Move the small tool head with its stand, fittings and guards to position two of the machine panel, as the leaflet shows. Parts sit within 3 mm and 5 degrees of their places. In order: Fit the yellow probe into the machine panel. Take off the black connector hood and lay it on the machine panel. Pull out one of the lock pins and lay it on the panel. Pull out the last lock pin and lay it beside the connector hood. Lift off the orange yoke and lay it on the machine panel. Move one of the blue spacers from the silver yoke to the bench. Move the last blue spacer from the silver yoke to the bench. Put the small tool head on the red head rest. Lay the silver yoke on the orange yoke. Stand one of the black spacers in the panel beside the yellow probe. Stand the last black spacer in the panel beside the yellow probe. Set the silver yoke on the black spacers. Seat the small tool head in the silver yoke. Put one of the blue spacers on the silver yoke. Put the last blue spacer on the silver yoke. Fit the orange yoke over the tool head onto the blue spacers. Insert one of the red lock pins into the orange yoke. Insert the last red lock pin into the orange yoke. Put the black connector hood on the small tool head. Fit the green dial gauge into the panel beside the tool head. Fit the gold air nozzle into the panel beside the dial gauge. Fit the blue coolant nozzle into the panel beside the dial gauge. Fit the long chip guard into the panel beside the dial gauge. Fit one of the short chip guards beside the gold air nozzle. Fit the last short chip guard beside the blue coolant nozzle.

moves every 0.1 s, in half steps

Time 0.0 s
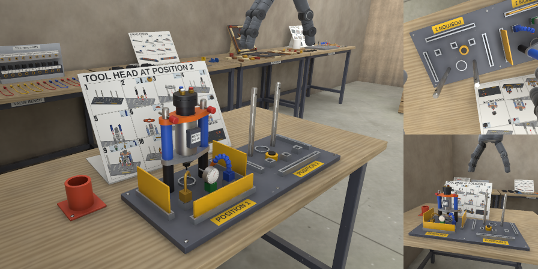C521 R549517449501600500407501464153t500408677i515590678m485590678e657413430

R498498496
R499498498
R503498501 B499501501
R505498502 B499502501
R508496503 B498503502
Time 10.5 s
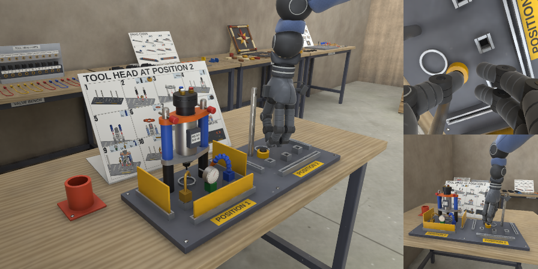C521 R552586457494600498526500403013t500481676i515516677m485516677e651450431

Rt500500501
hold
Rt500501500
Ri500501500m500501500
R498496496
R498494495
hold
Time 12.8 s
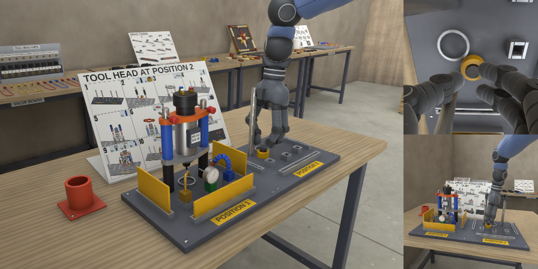C521 R546590462490599491563499423015t500480676i515518678m485518678e646454432

R504518494
R508508488
R514502478
R521498473
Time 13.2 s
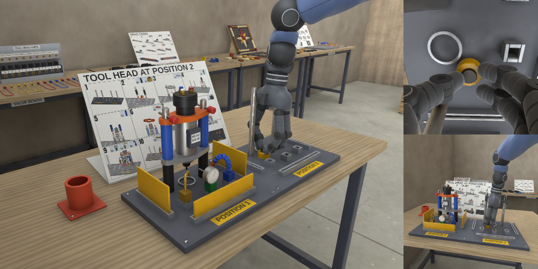C521 R548592460490599491563499423015t500480676i515518678m485518678e648456432

R519488478
R509478487500502500500
R502472490501512497500e505490498
R501472493500526496500e505490498
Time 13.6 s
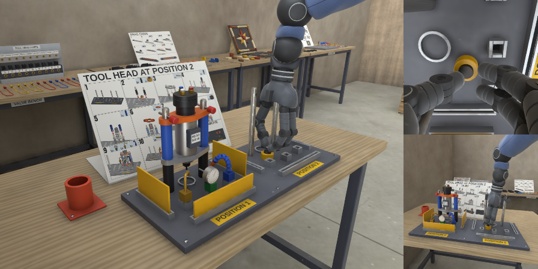C521 R551588457490599492559499419015t500480676i515518678m485518678e652455431

R507476490499548494500e510498498
R512480488499566494500e514508498
R519484494499580492500e519512498
R520488500499586492500e515516500
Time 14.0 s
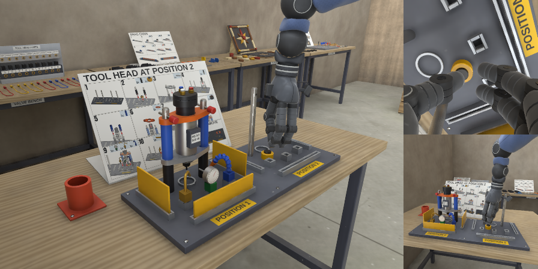C521 R554585456492600496513497401015t500480676i515518678m485518678e656454431

R510492508501590493500e505520502
R501492513502590495500e497520503
R488494512502588495500e483514506
R483498506503586497500e475516507
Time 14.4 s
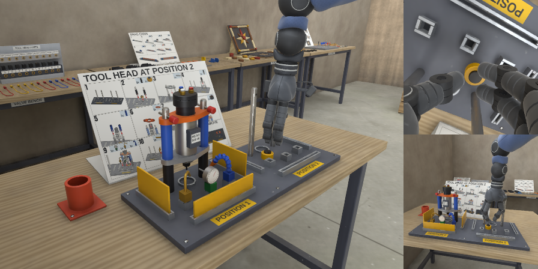C521 R553584459495600502451499413015t500480676i515518678m485518678e656457431

R478504499504582498500e473524508
R481508493504574500500e481524506
R486512493503558501500e483524506
R493512494503540501500e486520504
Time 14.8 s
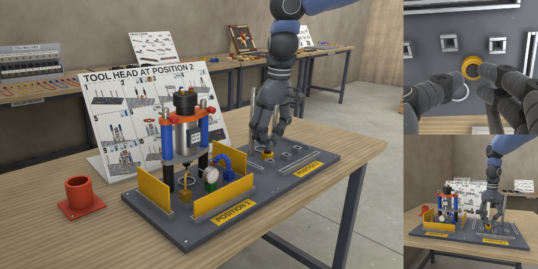C521 R550587459497600506416501446015t500480676i515518678m485518678e652461432

R497506497502522499500
R498500496500508500500
hold
hold
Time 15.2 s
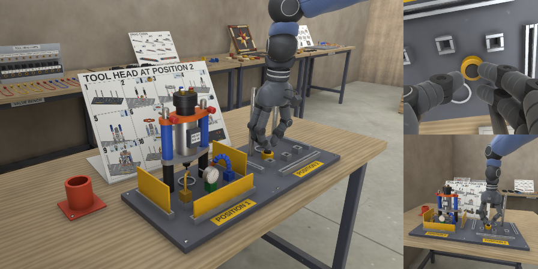C521 R550587459498600506413501451015t500480676i515518678m485518678e651462433

R500498496t500492500i500509500m500509500
R501502497t500489500i500511500m500511500
R498514496
R497526497498498501500
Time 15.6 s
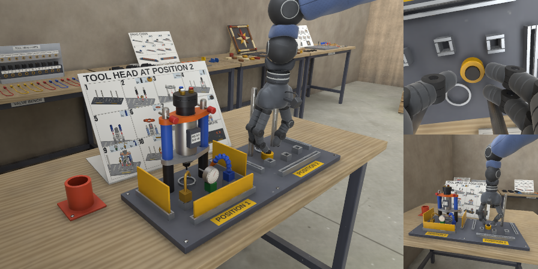C521 R550590459498600506413501451035t500470677i515528678m485528678e651463433

R497532497
R499530498
R501516497
R501504497
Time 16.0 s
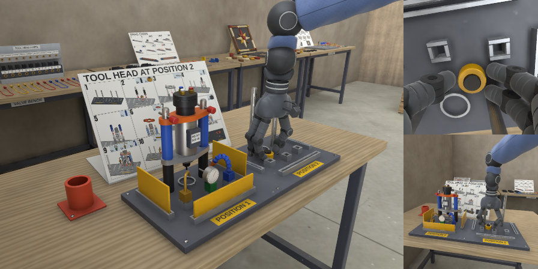C521 R550595459497600505413500450037t500470676i515529678m485529678e650467433

hold
R498496496
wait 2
R499498498t500505500i500495500m500495500
hold
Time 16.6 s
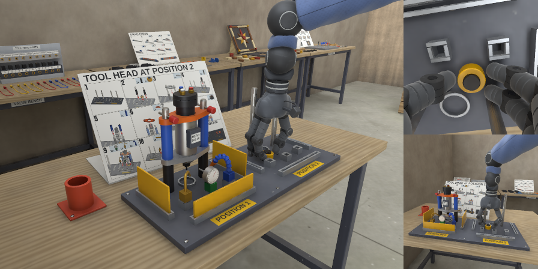C521 R550595459497600505413500450035t500470676i515528678m485528678e650467433

Rt500505500i500495500m500495500
Rt500499500i500495500m500495500
Rt500501499i500499499m500498499
Rt500505499i500497499m500497499
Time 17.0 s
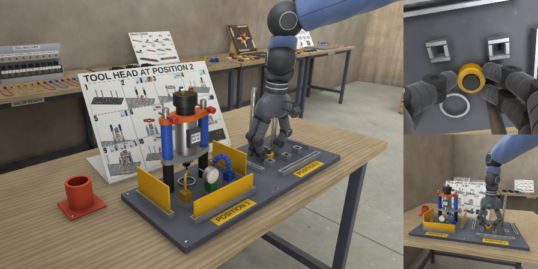C521 R550595459497600505413500450029t500472677i515523678m485524678e650467433

Rt500509497i500497498m500496498
Rt500509497i500496498m500495498
R499494498i500495498m500494498
R499478498t500507498i500494499
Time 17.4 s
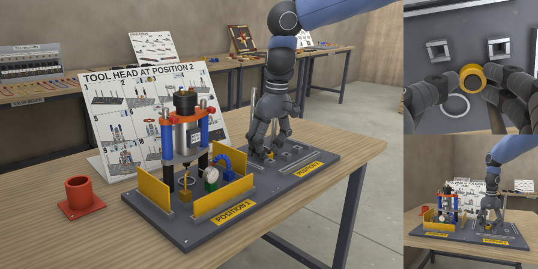C521 R550595459497600505413500450027t500475676i515524677m485524678e650467433

R500456496500496500500e505478498
R500434491499480498500e503464497
R501422487500462496500e506454495
R500412485500442496500e501446493
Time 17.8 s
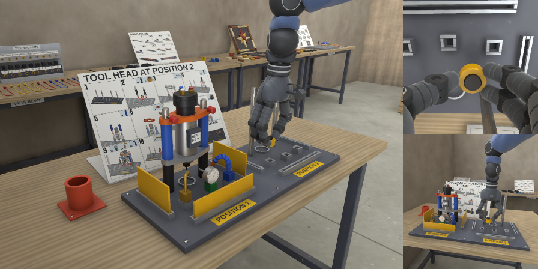C521 R550582457498600505424502435027t500475676i515524678m485524678e651460432

R499406487498428495500e500440491
R496410502498420495500e494444492
R496416520498418495500e483444492
R492438536498426495500
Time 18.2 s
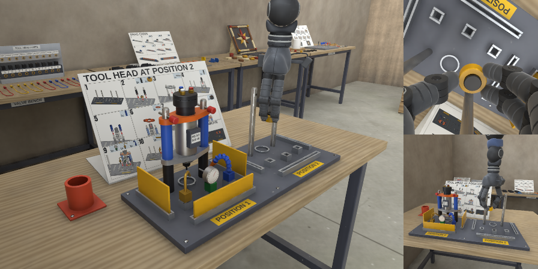C521 R549564459499600502472502404027t500475676i515524678m485524678e651447430

R491466548498436496500
R493512547498444496500
R494544545499446498500
R495576533499458498500
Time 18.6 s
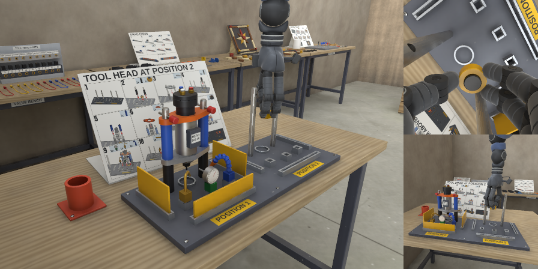C521 R548569470500600500512500401027t500475676i515524678m485524678e644445431

R496590521500474500500e466544513
R498590510502488499500
R499576503
R501562497
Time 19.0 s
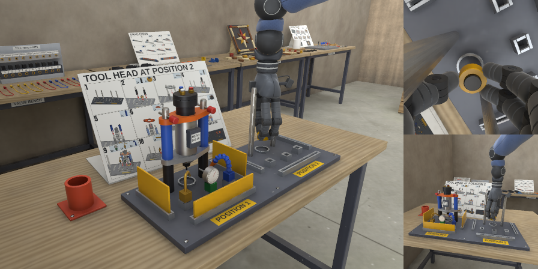C521 R548587472501600499520499402027t500475676i515524678m485524678e638454433

R501544497
R501524497
R499506498
hold
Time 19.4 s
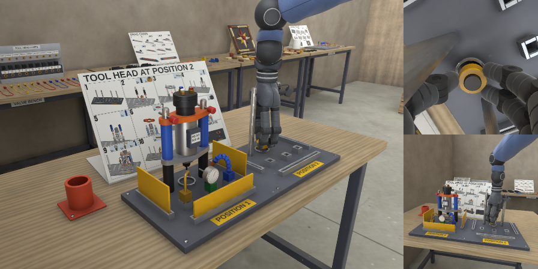C521 R548592472501600500520500402027t500475676i515524678m485524678e638458434

hold
R499504498
R499512498
R499512498
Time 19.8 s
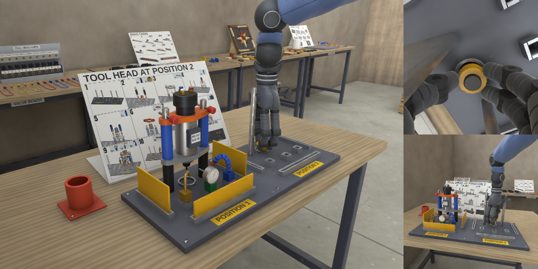C521 R548594472501600500520500402027t500475676i515523678m485524678e638459434

R499508498
hold
hold
Rt500505499i500496499m500496499
